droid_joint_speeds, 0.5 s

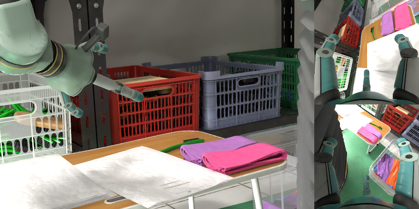R joints 10 43 -42 115 95 -49 67, 356 -54 457, 18 87 -45, 91 -32 -25, 142, tips 0 -82 147, 71 41 147, -71 41 147. L joints -4 91 -79 99 60 67 51, 282 510 458, 88 -25 -41, -36 -91 -21, 140, tips 0 79 148, 67 -39 148, -67 -39 148. Torso joints 30. Camera -607 179 594, 95 24 -19, 24 -97 -5

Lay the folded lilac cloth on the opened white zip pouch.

[0.00, 0.00, 0.00, 0.01, 0.00, 0.00, 0.00, 0.00, 0.000, 0.000, 0.000, 0.000, 0.000, 0.000, 0.000, 0.000, 0.000, 0.34, -0.27, 0.24, -0.03, -0.06, -1.00, 0.19, 0.12, 0.000, 0.004, -0.007, 0.010, -0.008, -0.008, -0.010, -0.008, -0.008, 0.000]
